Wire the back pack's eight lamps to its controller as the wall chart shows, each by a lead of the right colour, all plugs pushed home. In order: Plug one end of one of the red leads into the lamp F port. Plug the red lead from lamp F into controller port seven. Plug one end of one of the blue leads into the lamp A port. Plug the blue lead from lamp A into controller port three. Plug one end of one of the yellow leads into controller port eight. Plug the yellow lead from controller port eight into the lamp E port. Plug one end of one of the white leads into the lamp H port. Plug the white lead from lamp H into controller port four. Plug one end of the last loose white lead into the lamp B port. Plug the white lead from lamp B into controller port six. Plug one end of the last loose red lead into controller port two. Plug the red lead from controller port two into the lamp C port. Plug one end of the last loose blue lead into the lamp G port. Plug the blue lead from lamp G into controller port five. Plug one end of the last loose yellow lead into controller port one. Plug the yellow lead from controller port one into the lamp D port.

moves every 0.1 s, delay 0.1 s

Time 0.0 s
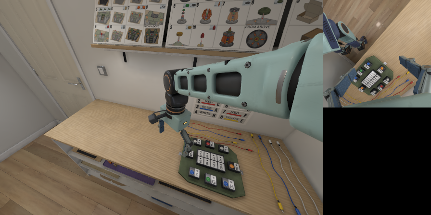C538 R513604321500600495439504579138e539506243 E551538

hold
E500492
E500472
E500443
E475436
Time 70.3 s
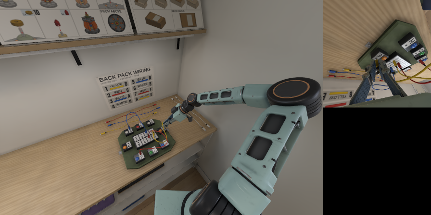C542 R503652375443582506489500401011e590546310 E502542

R500512500
R500510500
hold
R500504500
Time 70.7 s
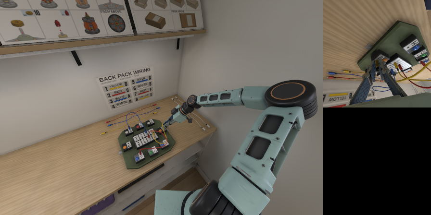C542 R503654375442581507489500401011e591548311 E502542

R500502500
R500501500
hold
hold
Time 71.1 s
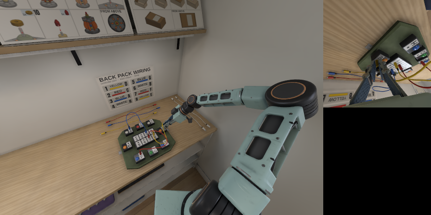C542 R503653375443582507489500401011e590547311 E502542

R500500500
R500499500
hold
hold
R501501500
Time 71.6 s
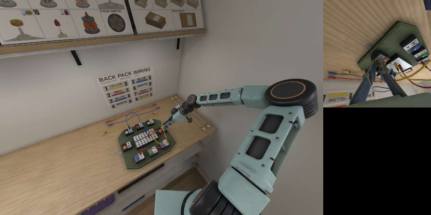C542 R503653375443582506489500401011e590547311 E502542

R501502500500500500515
R501503500500500500510
hold
hold
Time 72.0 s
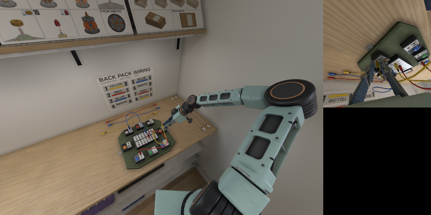C542 R503654375443582506489500401021e590547311 E502542

R500499500
R502493500
R505486500
R511479499
R517473499499500500500
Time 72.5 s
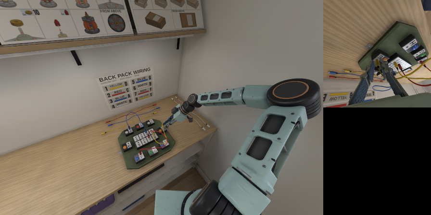C542 R505649374443582507489500401021e591544307 E502542

R524466500498501499500
R530462500497502498500
R535460500496504497500
R539458501495505495500
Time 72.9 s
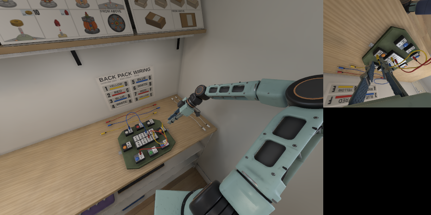C542 R518633375446584506485497401021e592536297 E502542

R540461502494507493500
R540467503494509490500
R538478505493510486500
R535488507493511483500
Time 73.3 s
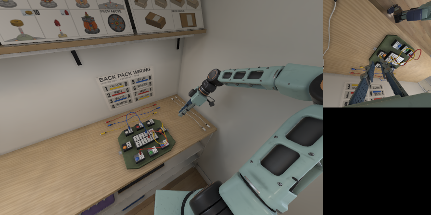C542 R534620375457590505473492404021e584525290 E502542

R531499510493511482500
R528508510493511481500
R525515511492511480500
R522518511492511480500
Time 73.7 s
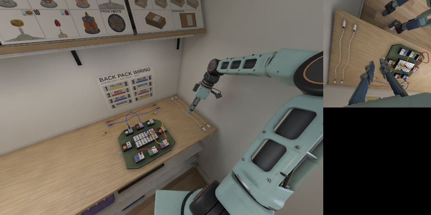C542 R548621379482598499456491411021e574522297 E502542

R521521511492511480500
R520523511491511480500
R519525512490511481500
R519527512490511481500e484532542
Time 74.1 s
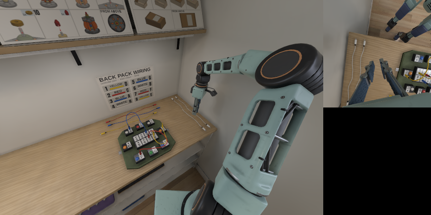C542 R559631384512598484438495422021e566529313 E502542

R520529512489512482500
R520531512488512483500
R519534511488511484500
R517536508489509486500
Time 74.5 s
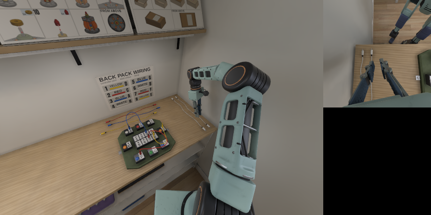C542 R568642388528590466426498433021e559548331 E502542

R515535504491507489500
R511530501494505493500
R507521499497502496500
R503512499
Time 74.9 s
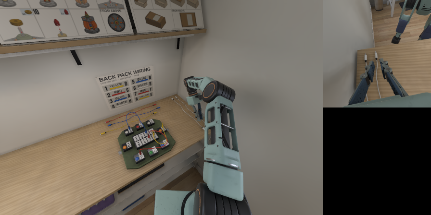C542 R574656388536580451419500441021e554566340 E502542

R501505499
hold
hold
hold
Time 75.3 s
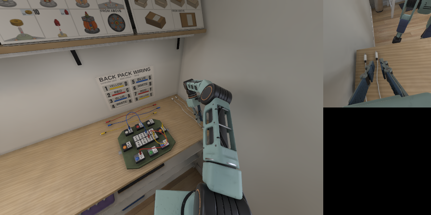C542 R574658388536580452419501441021e554566340 E502542

R501502498499500499500
R504505495497500497500
R508508490494501495500
R510511486491501494500
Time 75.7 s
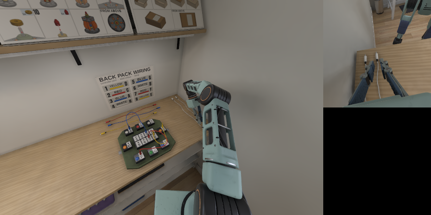C542 R576659386539576448419501441021e554569341 E502542

R510513486491500494500
R509513488492500494500
R507512491495500496500
R504511494498500498500
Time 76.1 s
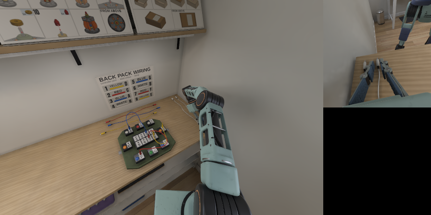C542 R580665380544566440419501441021e552577343 E502542

R502508497
R501505499
R500503500
hold
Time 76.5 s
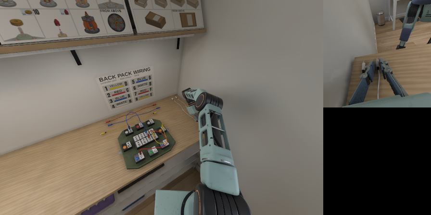C542 R581667379545566439419501442021e552578344 E502542

hold
R500500500500500500479
hold
hold
hold
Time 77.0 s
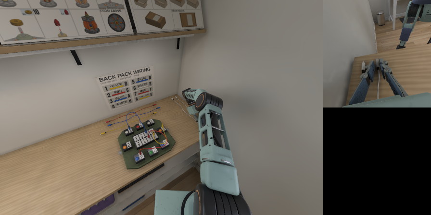C542 R581667379545566439419501442012e552578344 E502542

hold
hold
hold
hold
R500495500
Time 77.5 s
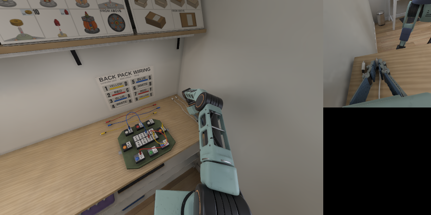C542 R581667379545566439419501442011e552578344 E502542

R499490499500500501500
R495481497502499502500
R490473494505497504500e511455486
R483469488510494507500
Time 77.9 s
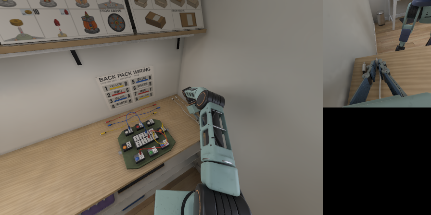C542 R579662378544568442420501440011e554567340 E502542

R478470483513493511500
R473475480514492513500
R471481479514491515500
R470485478513490516500
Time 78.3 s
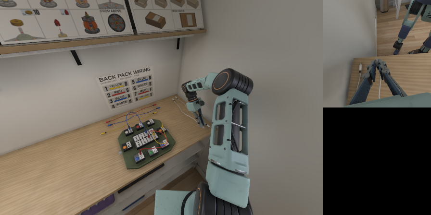C542 R567650371537586465429502430011e559537323 E502542

R470487478513490516500
R471490480513491516500
R471491481512491517500
R471491481511490518500e510475455
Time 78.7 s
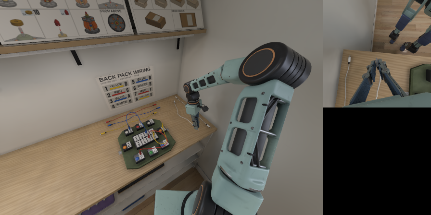C542 R555645364522596486438503421011e562520303 E502542

R471491481511490519500e511479455
R472493482511490519500e511484458
R471494483510490519500e515490463
R470495483509490520500
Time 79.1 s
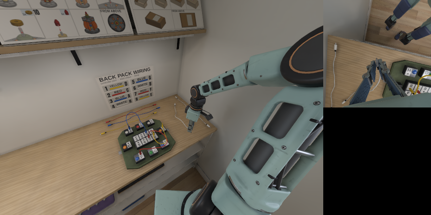C542 R541641356497600504451503413011e565512285 E502542

R470495484508490520500
R469496486508490520500
R468498488508489521500
R467500490507490521500
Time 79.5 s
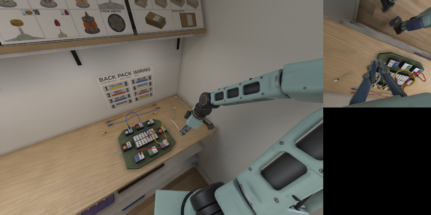C542 R527639349469594514463502407011e580516275 E502542

R466502493506490520500
R467507496504491517500
R471512500503493514500
R478514502502495510500
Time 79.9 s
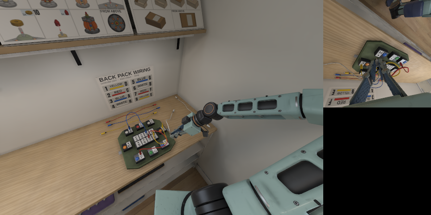C542 R512641346443581515477501403011e599533279 E502542

R485515502502497506500
R493515501
R498513500
R501509500500500500500
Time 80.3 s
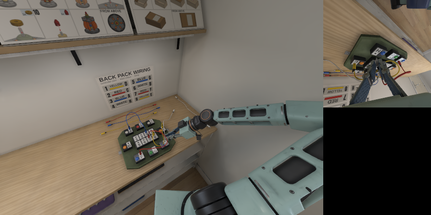C542 R506648346436576514480502402011e603541285 E502542

R501506500
R500503500
hold
R500500500
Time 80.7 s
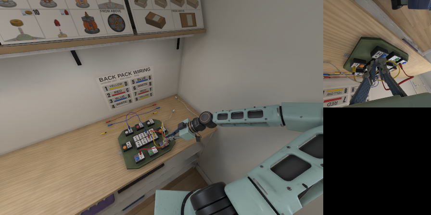C542 R506649346436576514480502402011e603542286 E502542

hold
hold
R500502500500500501500
R500505500501500502500
R501508500501500502500
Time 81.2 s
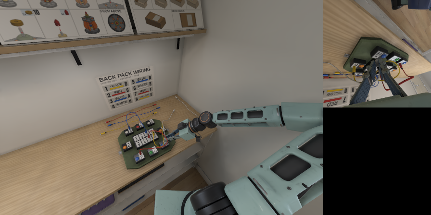C542 R506650346435575514480502402011e604544286 E502542

R501510500
R500511500
R500511500
R500510500
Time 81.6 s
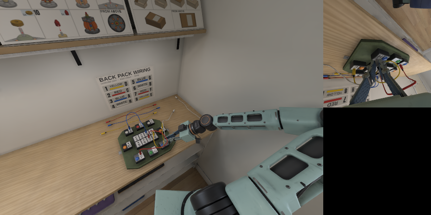C542 R506653347434573515480502402011e606548287 E502542

R500506500
R500503500
R500501500
R500500500
